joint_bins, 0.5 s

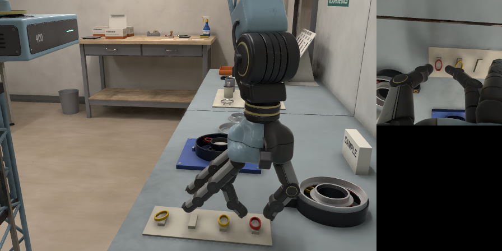R joints -3 60 -34 110 65 33 113, 611 -241 51, -1 1 -100, -99 15 1, 28, tips 0 -27 176, 30 122 159, 0 24 178, -30 125 157. Torso joints 703. Base. Camera 488 -826 413, 0 95 -32, 100 0 -1

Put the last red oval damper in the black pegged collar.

129 130 130 127 130 126 127 46 128 128 128 128 128 128 128 128 128 128 128 128 128 128 128 128
